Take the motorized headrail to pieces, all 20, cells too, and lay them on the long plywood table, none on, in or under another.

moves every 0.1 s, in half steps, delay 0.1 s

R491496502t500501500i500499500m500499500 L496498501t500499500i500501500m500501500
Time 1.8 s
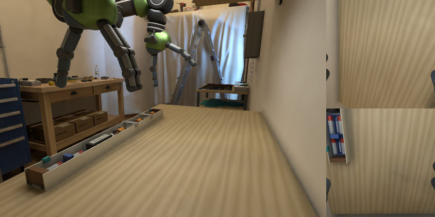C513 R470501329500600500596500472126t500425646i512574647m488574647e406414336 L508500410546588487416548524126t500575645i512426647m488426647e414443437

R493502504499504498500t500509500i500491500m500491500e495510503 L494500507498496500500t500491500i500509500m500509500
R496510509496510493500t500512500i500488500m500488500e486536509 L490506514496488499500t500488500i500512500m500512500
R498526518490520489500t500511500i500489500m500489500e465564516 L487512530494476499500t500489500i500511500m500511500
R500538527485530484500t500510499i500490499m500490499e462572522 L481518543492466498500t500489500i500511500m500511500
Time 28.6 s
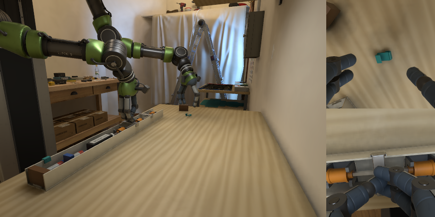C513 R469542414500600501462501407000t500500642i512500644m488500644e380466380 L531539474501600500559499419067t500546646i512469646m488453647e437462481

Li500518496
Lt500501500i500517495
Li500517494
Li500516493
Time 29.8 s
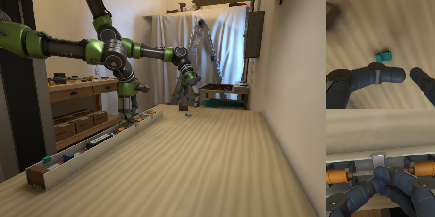C513 R469542414500600501462501407000t500500642i512500644m488500644e380466380 L531539474501600500559499419044t500547646i512519618m488453647e437462481

R496496499 L462496478500492500500i500504492
R491482487502500500500 L430496458500486500500i500502493
R484470471504500499500 L399494443502478500500i500501494
R471468440510500494500t500516490i500486492m500486492 L377492429502474500500i500500494
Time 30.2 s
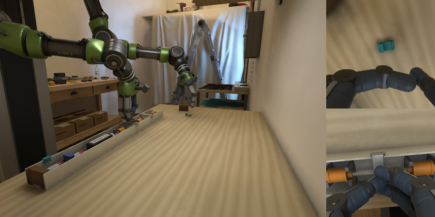C513 R469540413500600501462501407000t500500642i512501645m488501645e378467379 L522538468500600500564500423042t500547646i512523608m488452647e426466479

R457480407516500494500 L368490425500472500500i500500494
R449492387521500491500 L367492422500472500500i500500494
R447498378523500491500i500485492m500485492 L368492423500472500500i500499494
R448500376523500491500 L370494423500472500500i500499495
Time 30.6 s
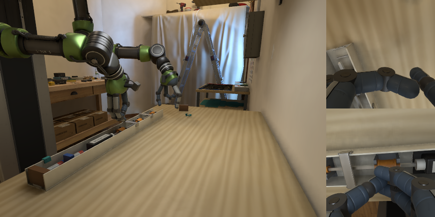C513 R461537396504599512462513408000t500500642i512501645m488501645e368468376 L501537456500600501575500434042t500547646i512522601m488452647e403468479

R448502376521500491500 L376496427500474500500
R449506381521500491500 L399514443498478500500
R453510390518500492500 L429536460498484501500i500500499
R464524419514500495500 L460550480
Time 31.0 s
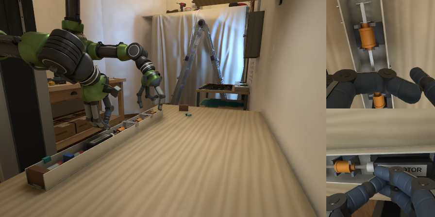C513 R453538375510596525464527411000t500500642i512501645m488501645e363468377 L483540445500600501584500445043t500547646i512522598m488452647e390466485

R479536452 L482550491
R491542479 L492536498
R496538493
R498526500
